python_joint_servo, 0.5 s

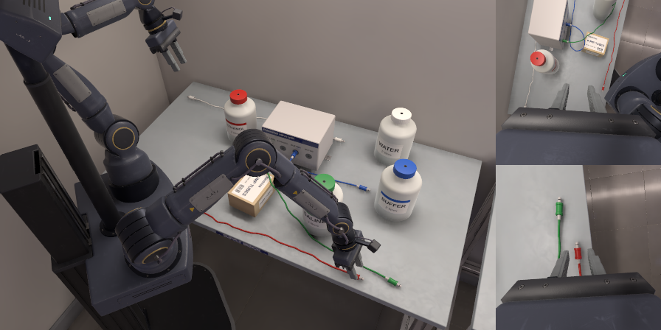R joints -11 66 -45 79 15 25 33, 593 -370 51, 21 -27 -94, -79 -61 0, 36. L joints 18 -20 4 102 0 81 -60, 314 305 455, 26 -25 -93, -68 -73 0, 36. Torso joints 590. Base. Camera 143 -836 1176, 21 65 -73, 92 -38 -7
right.servo_j([-0.183, 1.155, -0.781, 1.374, 0.256, 0.437, 0.584])
right.gripper.move(0.036)
left.servo_j([0.319, -0.341, 0.079, 1.785, 0.006, 1.415, -1.042])
left.gripper.move(0.036)
torso.move(0.590)
base.move(0.000, 0.000, 0.000)

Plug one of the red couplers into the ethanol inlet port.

right.servo_j([-0.154, 1.208, -0.756, 1.353, 0.262, 0.397, 0.581])
